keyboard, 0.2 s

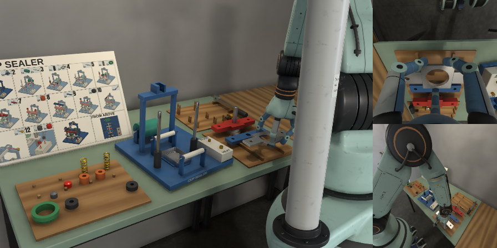R 324 505 995, 0 100 0, -100 0 -6, 65, tips 0 -25 147, 22 14 147, -61 37 149. Base. Camera 571, 3 43 90, 100 -7 0

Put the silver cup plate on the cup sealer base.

> a3 r14 w1 x15
